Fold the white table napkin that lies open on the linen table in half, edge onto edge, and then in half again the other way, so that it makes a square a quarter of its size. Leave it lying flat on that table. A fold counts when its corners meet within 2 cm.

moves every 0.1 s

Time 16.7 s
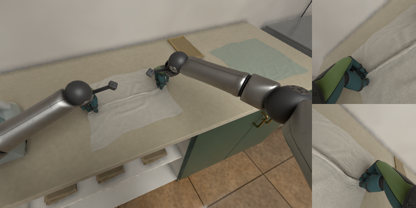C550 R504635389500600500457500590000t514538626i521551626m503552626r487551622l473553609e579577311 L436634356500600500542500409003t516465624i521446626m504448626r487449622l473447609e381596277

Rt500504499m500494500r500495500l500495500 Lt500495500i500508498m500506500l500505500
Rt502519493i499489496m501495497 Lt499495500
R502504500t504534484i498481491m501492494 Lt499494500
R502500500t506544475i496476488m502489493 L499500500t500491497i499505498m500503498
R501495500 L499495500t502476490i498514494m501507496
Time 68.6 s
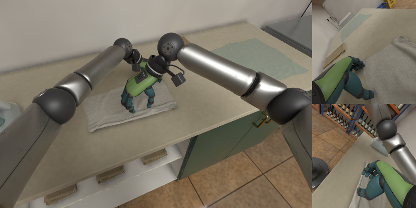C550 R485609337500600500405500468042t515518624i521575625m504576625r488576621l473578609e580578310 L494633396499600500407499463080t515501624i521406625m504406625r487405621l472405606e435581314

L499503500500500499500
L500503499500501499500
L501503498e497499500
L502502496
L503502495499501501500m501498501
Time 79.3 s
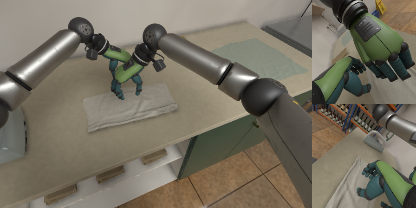C550 R474611352500600500404500471042t515518624i521575625m504576625r488576621l473578609e564574315 L468609377499600500404499471042t515482624i521425625m504425625r487424621l472422609e399576304

R498536499 L498536498500501500500
R498544499500501501500e500521494 L497545497
R498543499e499519494 L498543497500501499500
R499532499 L499532498
R499520499 L500520499
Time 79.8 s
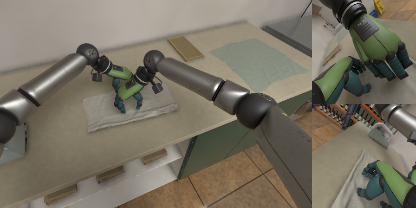C550 R473631351500600500404500472042t515518624i521575625m504576625r488576621l473578609e563584312 L467630375500600500404500473042t515482624i521425625m504425625r487424621l472422609e399585300

R500515500 L500514499
R500513500 L500512499
R500507500 L500508500
R500503500
L500503500i500500501m500499501
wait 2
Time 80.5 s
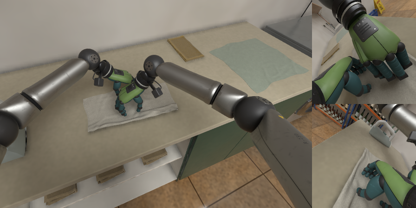C550 R473635352500600500404500472043t515518624i521575625m504576625r488576621l473578609e562586311 L467633376501600500404501473042t515482624i521425625m504425625r487424621l472422609e400587300

L500499500
L500495500
Rt499501500 L501495500i500499500
L502497501
L502503501
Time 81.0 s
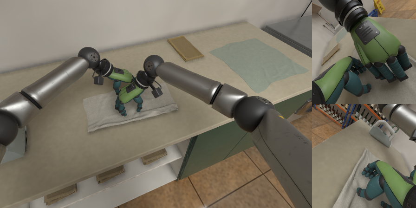C550 R473635351500600500404500472043t515518624i521575625m504576625r488576621l473578609e562586311 L468632375500600500404500473043t515482624i521424626m504424626r487424621l472422609e400587300

L500507500
L499506500
L499503500
L500503500i500501500
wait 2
L499503500
Rt499503500i500498500m500498500r500497500l500498500 Lt500498500i500504500m500503500r500503500l500503500
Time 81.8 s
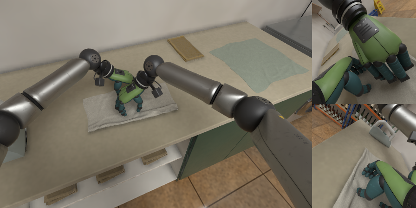C550 R473635351500600500404500472043t515518624i521575625m504576625r488576621l473578609e562586311 L468633376501600500404501473042t515482624i521425626m504425625r487424621l472422609e400588300

Rt500505500i500495500m500496500r500495500l500496500 Lt500495500i500506500m500505500r500505500l500505500
Rm500496500l500496500 L498503500i500506500r500505500l500505500
Rt500505500i500495500m500496500r500495500l500495500 Lt500496500i500506500m500505500r500505500l500505500
Rt500505500i500495500m500496500r500495500l500495500 Lt500496500i500506500m500505500r500505500l500505500
Ri500495500m500496500r500495500l500495500 Li500507500m500505500r500505500l500505500
